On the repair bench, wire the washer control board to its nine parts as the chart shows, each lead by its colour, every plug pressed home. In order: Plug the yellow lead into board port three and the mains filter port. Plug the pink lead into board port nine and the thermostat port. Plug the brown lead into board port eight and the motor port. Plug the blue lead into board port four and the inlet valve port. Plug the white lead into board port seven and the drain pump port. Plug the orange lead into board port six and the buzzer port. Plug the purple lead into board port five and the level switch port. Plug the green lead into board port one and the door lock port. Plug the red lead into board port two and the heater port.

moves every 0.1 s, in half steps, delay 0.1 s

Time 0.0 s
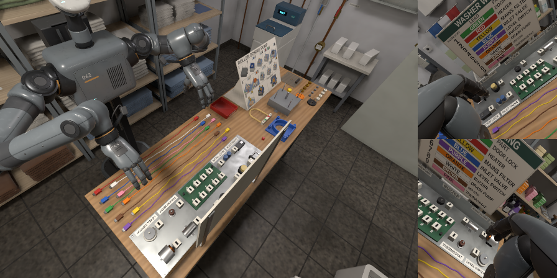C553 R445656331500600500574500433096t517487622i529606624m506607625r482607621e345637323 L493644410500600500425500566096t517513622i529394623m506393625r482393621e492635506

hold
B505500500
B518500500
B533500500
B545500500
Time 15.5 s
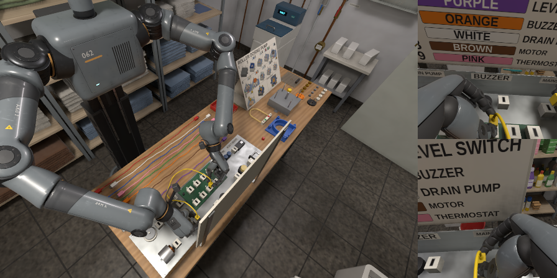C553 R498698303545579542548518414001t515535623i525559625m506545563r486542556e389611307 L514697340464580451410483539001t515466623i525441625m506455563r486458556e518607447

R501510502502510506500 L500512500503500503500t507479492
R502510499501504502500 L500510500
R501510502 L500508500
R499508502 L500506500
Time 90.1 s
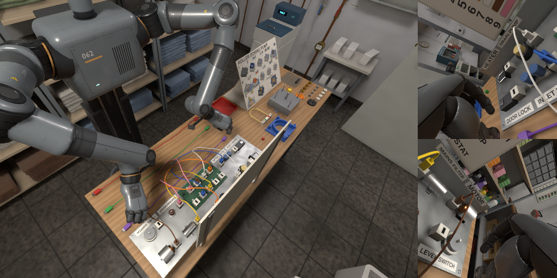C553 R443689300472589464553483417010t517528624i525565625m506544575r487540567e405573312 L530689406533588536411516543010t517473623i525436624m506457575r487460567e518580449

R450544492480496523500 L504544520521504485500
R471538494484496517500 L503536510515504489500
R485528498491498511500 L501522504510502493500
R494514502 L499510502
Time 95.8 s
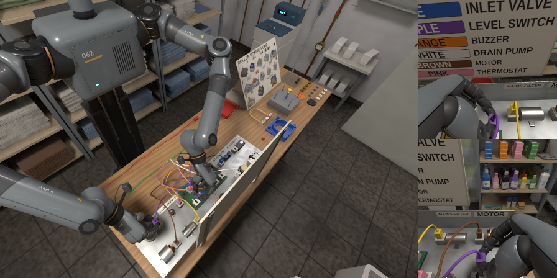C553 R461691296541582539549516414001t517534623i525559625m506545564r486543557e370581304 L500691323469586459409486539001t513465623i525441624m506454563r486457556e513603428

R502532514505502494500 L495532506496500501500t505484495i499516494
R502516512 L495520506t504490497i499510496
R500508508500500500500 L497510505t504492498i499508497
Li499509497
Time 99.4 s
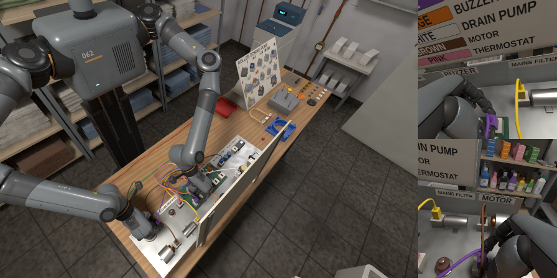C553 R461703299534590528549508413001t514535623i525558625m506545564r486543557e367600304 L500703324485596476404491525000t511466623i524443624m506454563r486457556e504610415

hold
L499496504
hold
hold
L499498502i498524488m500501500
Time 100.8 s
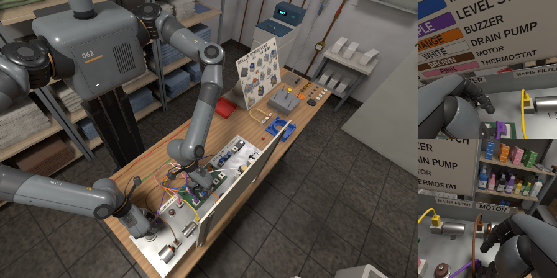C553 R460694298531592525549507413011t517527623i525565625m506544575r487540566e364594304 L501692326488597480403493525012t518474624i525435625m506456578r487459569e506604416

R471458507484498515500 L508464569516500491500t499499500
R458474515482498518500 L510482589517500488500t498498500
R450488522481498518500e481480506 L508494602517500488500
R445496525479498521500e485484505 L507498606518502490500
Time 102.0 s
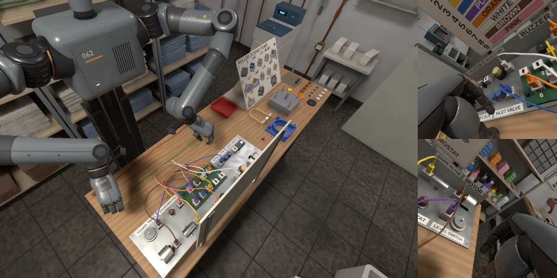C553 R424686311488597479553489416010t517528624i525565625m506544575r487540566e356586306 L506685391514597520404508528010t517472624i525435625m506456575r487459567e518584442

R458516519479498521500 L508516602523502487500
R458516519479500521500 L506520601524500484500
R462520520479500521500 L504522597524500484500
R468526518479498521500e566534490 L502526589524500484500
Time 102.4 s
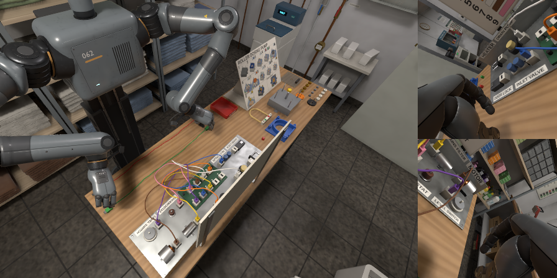C553 R416689314475591466555484418010t517528624i525565625m506544575r487540566e361590304 L507688411523591534406513530010t517472624i525435625m506456575r487459567e518584445

R477534513479498521500e584536493 L501534571526500484500
R487538506481498518500e584542502 L501540550524502484500
R493534504486500515500e568536504 L501538531519502488500
R499522502490500509500e543524504 L498528515514500492500
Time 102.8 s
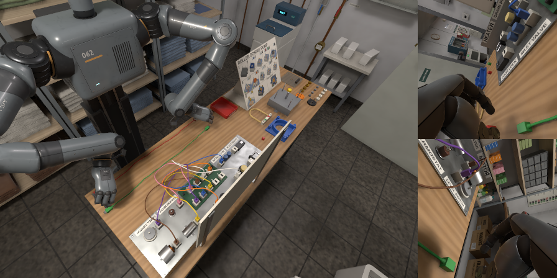C553 R411696316464580453559481422010t517528624i525565625m506544575r487540566e376599303 L508695426534580549408518534010t517472624i525435625m506456575r487459567e518592441

Re520512504 L496514507
L497504503
hold
hold
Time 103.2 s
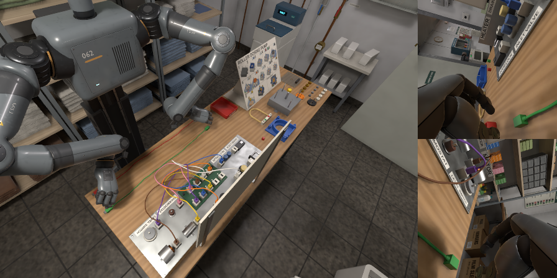C553 R410698316462578450560480422010t517528624i525565625m506544575r487540566e382602304 L508698428536577553408519534010t517472624i525435625m506456575r487459567e517598438

R503522503492502509500e538526509 L501522498508506493500
R506544505484502515500e573548520 L501542496517510487500
R508550506482502516500e580556530 L498550494521512485500e469558440
R508548506482502516500e571554535 L498548494519512486500e462550436
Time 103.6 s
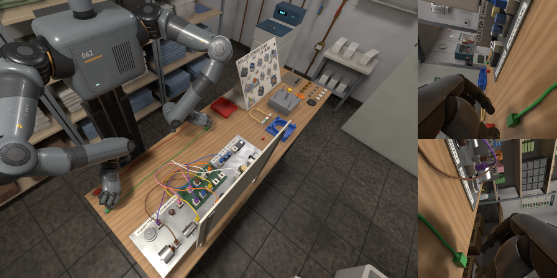C553 R411704316456571445560478423010t517528624i525565625m506544575r487540566e390607306 L508704427543570557411522540010t517472624i525435625m506456575r487459567e515604434

R504540505484504515500e554546534 L497538497515510487500e464546450
R501528504487502512500e538534528 L496528499514508490500e475536472
R501518502494500506500e524518518 L496518501509506495500
R501510502e515504508 L501510502
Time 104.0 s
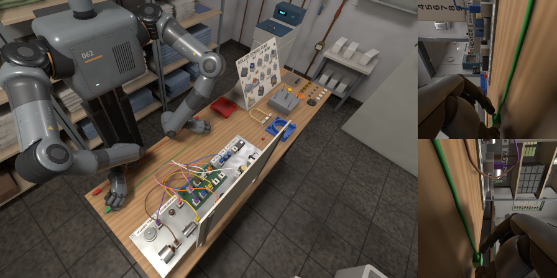C553 R411711317448559438562476425010t517528624i525565625m506544575r487540566e402617313 L508711426553559561416524549010t517472624i525435625m506456575r487459567e508614423

Re509498503
Lt501500500
hold
Rt500502500i500497500 Lt502498500i500503500
Rt500505500i500495500 Lt501495500i499505500
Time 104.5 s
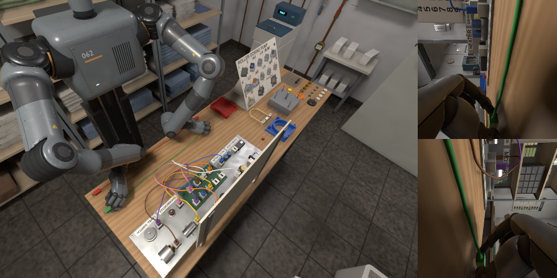C553 R411712317448559438562476425010t517528623i525565625m506544575r487540566e405618315 L508712427553558561417523550010t515472623i525435625m506456575r487459567e507615423

Ri500494500
Rt500504500i500494500 Lt501495500i499505500
Rt500501499i500497499 Lt501500500i500501500
Rt501506498i500493497m500500498r500500499 Lt501495499i499506498m500500499r500500499
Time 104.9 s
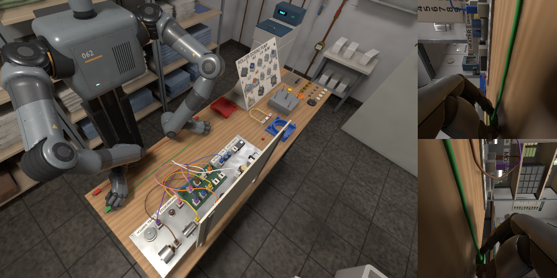C553 R411712317448559438562476425004t517531624i525560626m506544575r487540566e405618315 L508712427553559561417523550004t516468624i525440625m506456575r487459567e507615423

Rt501512496i499489495m500500497r500500497 Lt502491497i499510496m500500497r500500497
Rt502514496i499488495m500500497 Lt501493498i499507497
Ri499489496m500500497r500500497 Lt501495498i499504498m500500497r500500497
Rt503512497m500500497r500500497 Lm500500497r500500497
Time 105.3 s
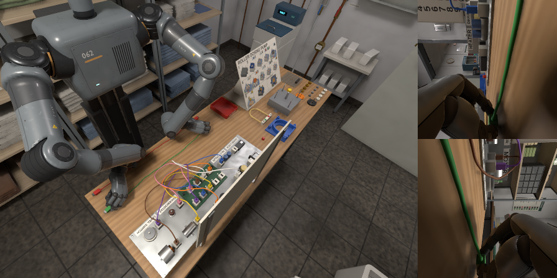C553 R411712317448559438562476425002t516532623i525558624m506544572r487540564e405618315 L508712427553559561417524550003t516468623i525441625m506456573r487459565e507615423

Rm500500497 Lt502495499m500500497r500500497
Rm500500497r500500497 Lm500500497r500500497
hold
R502498499t503514496i499486495m500500497r500501497 L500498500t501494498i499506498m500500497r500499498
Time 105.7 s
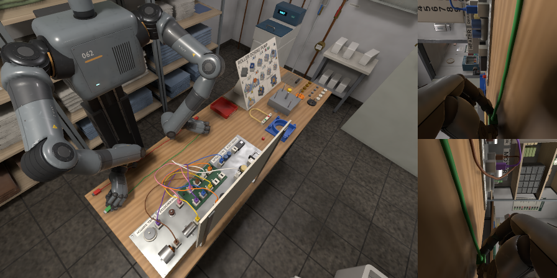C553 R411712317448559438562476425002t516533623i525559625m506544568r487540560e405618315 L508712427553559561417524550003t516468623i525441624m506456569r487459561e507615423

R507486502503500497500t504518494i499482492m500500497e510480497 L503490497497500503500t501492498i499508498m500500497r500499498
R512470505508502491500t504519494i498481492m500500497r500501498e519456494 L507478496492500507500m500500497r500499498
R521446508514502485500t504520493i498480491m500501498r500501499e529422493 L512462492485500511500m500500497r500499498
R531426512521502481500r500501499e527392492 L515448489480498517500t502492498i499508497m500499498r500499498
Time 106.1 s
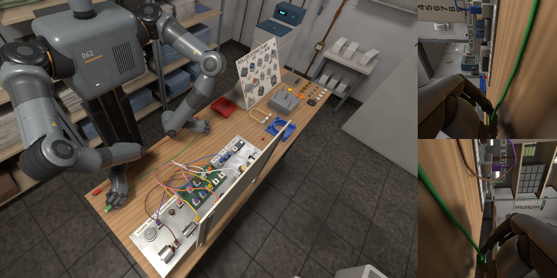C553 R413708318451564441560476424001t515533623i525558625m506544565r487542557e409608313 L509709426551563558416523549002t515467623i525441625m506456565r487458558e510608425

R535414512525502478500t505520493m500501499r500501499 L517438488479498519500
R535410512525502478500 L517432488477498520500t503490497i499510496
R537412512526502475500 L515430487474498518500t503488496i499512495
R543418512526502475500 L515434487477500520500t503486496i499514495
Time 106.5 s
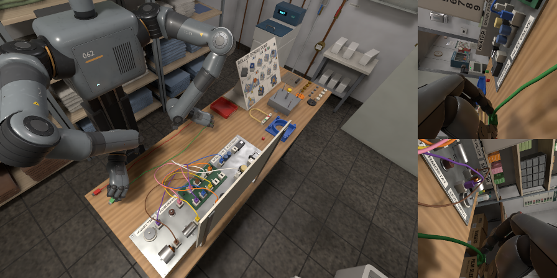C553 R421692321461579453556480420002t514534623i524558624m506545563r486543556e406589310 L512697423542577548413519545003t515467623i525441624m506455564r486457557e515592432

R558438514523502478500 L521444485477500520500t504484495i499516494
R574462517521502479500 L528456481475498520500t504482494i499518492
R588480521521502481500 L535472479477498520500t504484495i499516493
R595490523521500481500t507520493 L539486476477500520500t503491497i499510496m500500499e494472583
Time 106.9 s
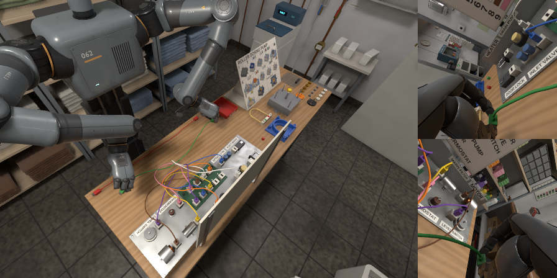C553 R434678325476592470552486416002t514534623i524558624m506545563r486543556e396575309 L516685419529590532410514541002t515467623i525442624m506455564r486457557e517573449

R593496524521500479500 L538492474475500520500t504493498i500507497e493488588
R592498526521502479500 L538492474475498520500t504491498i499508497e491500588
R594500528521502481500 L538494474475498520500t503489497i499511496e490510583
R598500527519500482500 L539498476475500520500t503486496i499513495e489514572
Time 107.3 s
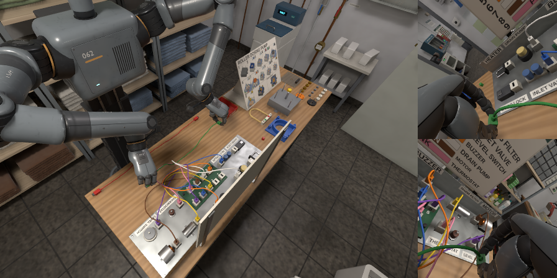C553 R455677331489598485550492413002t515533623i525558625m506545563r486543556e400576309 L524683413514598515408507539003t516468623i525441624m506455563r486457557e515569468

R599500524519500480500 L540498475475500520500t503485495i499515494e489514560
R597500525521500479500 L540496475475498520500t504483494i499517493e489514547
R596500525521500479500 L540496473475498520500t504481493i498519492e492510534
R595500523521502479500 L538498474475500520500e495506516
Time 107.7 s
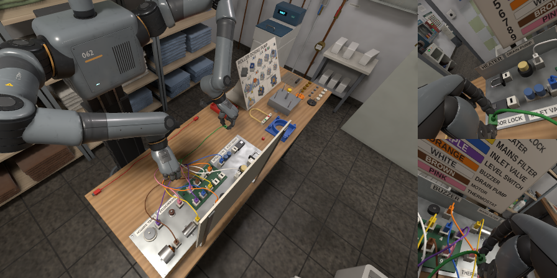C553 R478677337503600500549499413002t515533623i525558625m506545563r486543556e406580311 L532682407499600497407500537002t515467623i525442624m506455563r486457557e513572481

R597498523521502479500 L538498474475500520500t505482494
R597500523521500479500 L538496474475498520500e502498493
R596500525521500479500 L536498474475498522500e506494479
R592502526519502480500 L535502471475500520500e511488459
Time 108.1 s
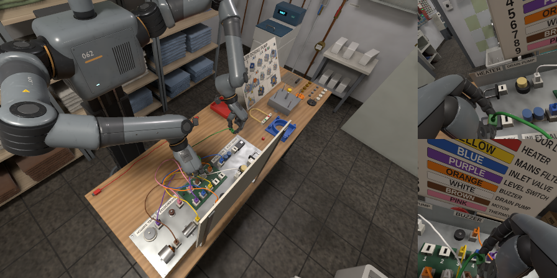C553 R502676344520596518548506413002t515533623i525558624m506545563r486543556e415588315 L541682399482595476408492537001t514466622i525442624m506455563r486457557e513572481

R582508523519502480500 L534508473476498516500e513470419
R573512520518502482500 L530510481479498515500e508468410
R556530512518502482500 L517520487484500515500e510504449
R538556507519500480500 L503542491484500515500e515548495
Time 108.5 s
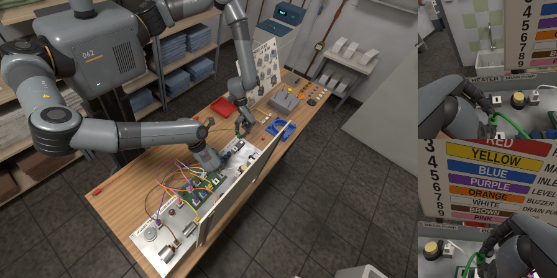C553 R519677350531590529548512413002t515533623i525558625m506545563r486543556e420594319 L548683394472588461408488538001t514466622i525442624m506455563r486457557e515567467

R519572509517500480500t507520493 L499550498485498513500e516562510
R505572511514502485500 L499544504490498507500t507482494
R497560509510502491500 L495536504495498504500
R491544505t503520493 L494528502
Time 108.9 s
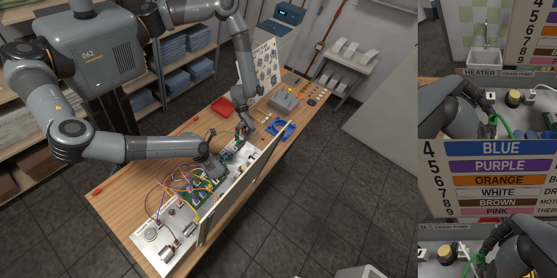C553 R525692352543580541549517415002t516533623i525558625m506545563r486543556e420609322 L547693393463580453410482540001t514466623i525442624m506455563r486457557e518580467

R490528503501500498500 L496518499t506488497i499513495
R494518500 L496512501t505493498i499508497
R498510501 L498506501
L501504502i499508497
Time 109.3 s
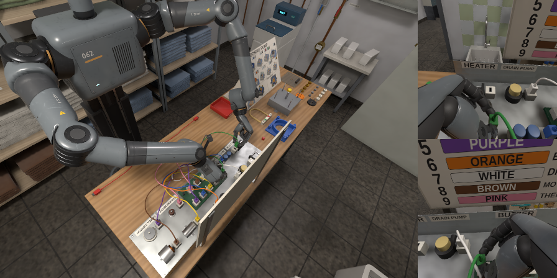C553 R524697353544579542550517415001t514534623i524558624m506545563r486543556e420611322 L547697393463580452410482539003t516468623i525442624m506455563r486457557e518583468

hold
hold
hold
hold
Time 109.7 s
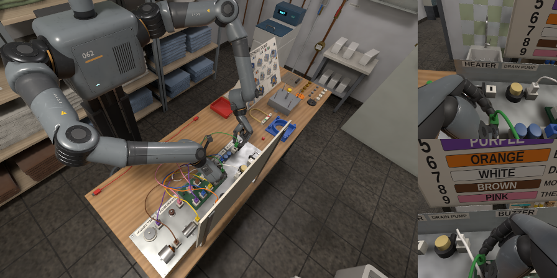C553 R524698353544579542550517415001t513534623i524558624m506545563r486543556e420612323 L547697393464580452410482539003t517468623i525441624m506455563r486457557e518583468

R500502500505506503500 L500502500498504499500
R501504498509512508500 L499506502495508497500
R501506498509514508500 L499510504494510495500
R501506498511512507500 L499510502494510495500
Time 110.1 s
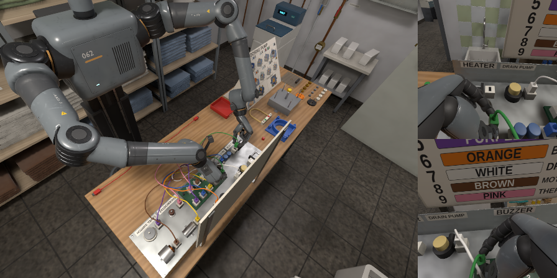C553 R524698352544579543544523413001t513534623i524558624m506545563r486543556e421612323 L546698393463579452411485543003t517468623i525441624m506455563r486457557e518586470

R500506500 L499510502496506499500
R501506498 L498510501t501491498
R499508498 L499508498
R498508499 L500508500
